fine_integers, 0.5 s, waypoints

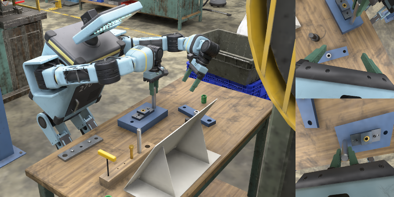R 415 120 128, 0 0 -100, -5 -100 0, 22. L 546 238 159, -34 -37 -86, -74 67 0, 110. Base. Camera 1330 -1248 940, -51 73 -46, 82 57 -1
41481,11966,12838,-31385,859,-9,2171,54600,23756,15948,10670,-24210,2859,11000,0,0,0

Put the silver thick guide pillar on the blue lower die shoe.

41469,11976,12272,-31399,859,-29,7,54583,23747,15962,10669,-24212,2860,11000,4,2,4
